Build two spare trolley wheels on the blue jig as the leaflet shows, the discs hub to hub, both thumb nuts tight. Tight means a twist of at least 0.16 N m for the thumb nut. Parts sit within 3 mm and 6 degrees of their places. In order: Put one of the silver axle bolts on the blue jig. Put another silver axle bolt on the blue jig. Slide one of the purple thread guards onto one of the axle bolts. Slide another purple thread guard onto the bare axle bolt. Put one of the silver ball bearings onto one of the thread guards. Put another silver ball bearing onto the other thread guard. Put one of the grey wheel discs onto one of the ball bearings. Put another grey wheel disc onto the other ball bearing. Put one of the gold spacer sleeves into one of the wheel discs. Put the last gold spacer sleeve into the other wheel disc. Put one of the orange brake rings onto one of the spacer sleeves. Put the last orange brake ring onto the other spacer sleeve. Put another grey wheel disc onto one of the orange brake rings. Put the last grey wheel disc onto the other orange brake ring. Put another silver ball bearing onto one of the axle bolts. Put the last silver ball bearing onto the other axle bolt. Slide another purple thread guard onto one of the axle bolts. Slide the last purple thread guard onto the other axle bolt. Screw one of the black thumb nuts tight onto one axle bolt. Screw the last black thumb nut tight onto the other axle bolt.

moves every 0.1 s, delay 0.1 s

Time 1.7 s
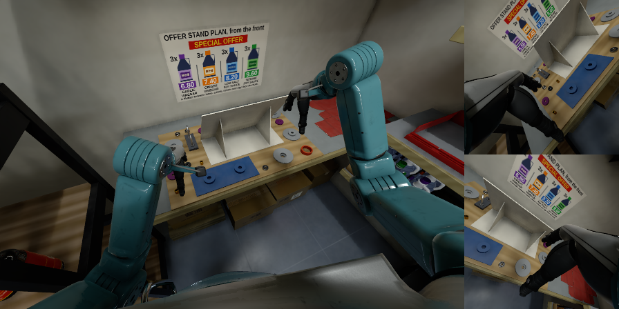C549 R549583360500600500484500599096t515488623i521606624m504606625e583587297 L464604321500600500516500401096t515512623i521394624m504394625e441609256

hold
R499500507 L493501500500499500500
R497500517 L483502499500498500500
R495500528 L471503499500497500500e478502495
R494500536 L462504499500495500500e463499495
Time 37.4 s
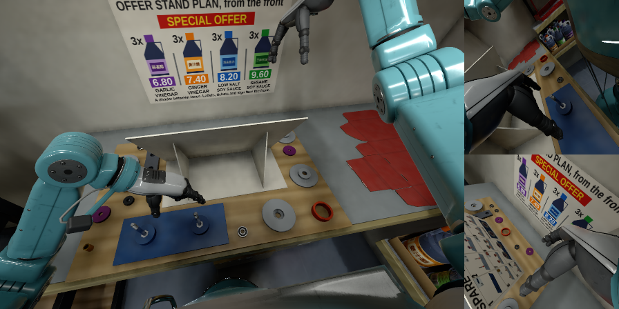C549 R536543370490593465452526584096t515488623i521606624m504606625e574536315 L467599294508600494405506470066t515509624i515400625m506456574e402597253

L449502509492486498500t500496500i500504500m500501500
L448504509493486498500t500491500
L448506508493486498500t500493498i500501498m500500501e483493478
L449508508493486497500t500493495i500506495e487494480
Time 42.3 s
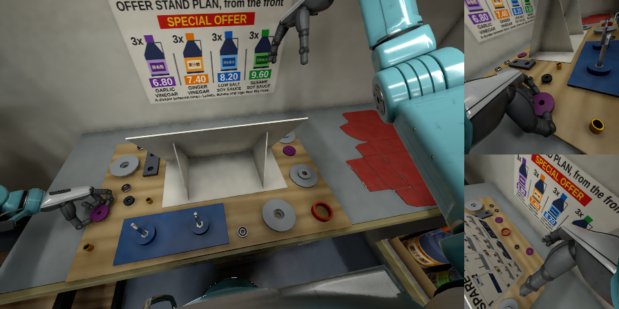C549 R536543370490593465452526584096t515488623i521606624m504606625e574536315 L401628301540588477450500414029t517483608i516423607m506456565e387594226

L500492500
L500497500m500499499
hold
hold
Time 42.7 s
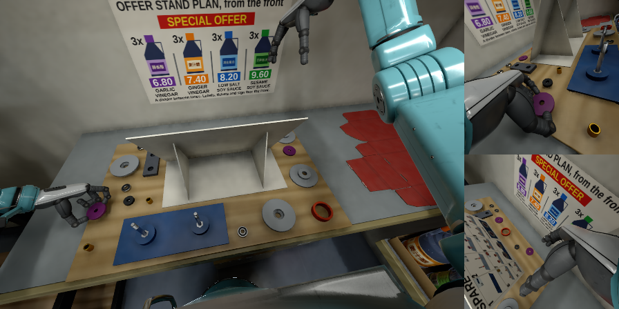C549 R536543370490593465452526584096t515488623i521606624m504606625e574536315 L401624301540588477450500414029t517483608i516423607m506456563e386593226

L505494499500502500500
L511487496499504500500
L518479493499505501500
L524474491499507501500
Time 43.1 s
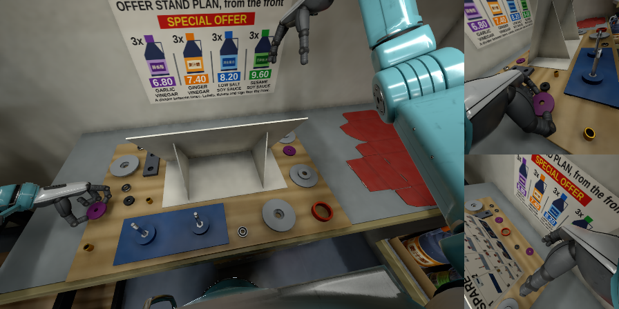C549 R536543370490593465452526584096t515488623i521606624m504606625e574536315 L404621300539588474446499416029t517483608i516423607m506455563e386592226

L528474490499508501500
L530476489499508501500
L532478488499508501500
L533480488499508501500e502503507
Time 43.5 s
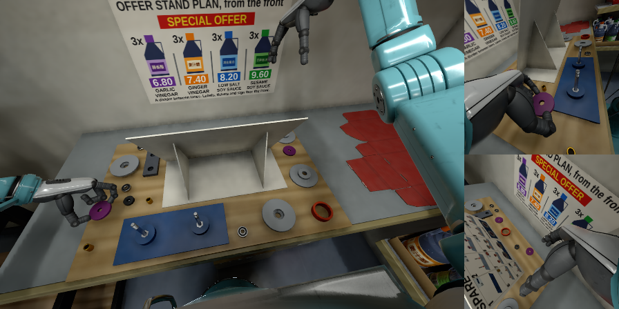C549 R536543370490593465452526584096t515488623i521606624m504606625e574536315 L416610295534589469437497422029t517483608i516423607m506455563e385591226

L535483488499508501500
L536487487499508500500
L537491486500508500500
L536496486500508501500
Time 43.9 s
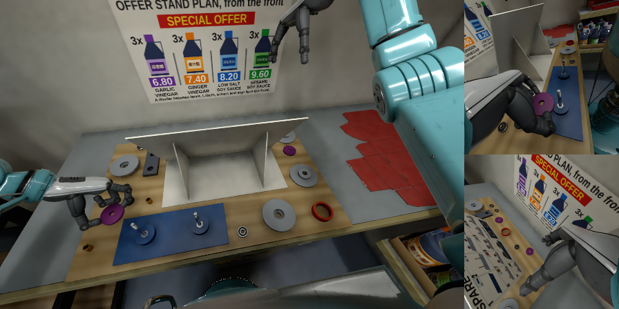C549 R536543370490593465452526584096t515488623i521606624m504606625e574536315 L431603290528589465429495430029t517483608i516423607m506455563e385592229

L528499490500506501500
L518501494499504500500
L509502497
hold
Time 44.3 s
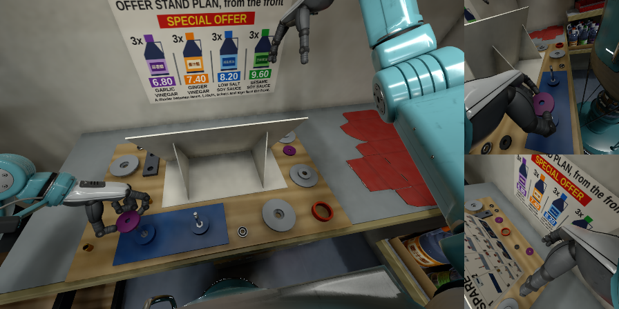C549 R536543370490593465452526584096t515488623i521606624m504606625e574536315 L441603286524589462423494436029t517483608i516423607m506455563e388593231

Lt501489497
L500500500
hold
hold
hold
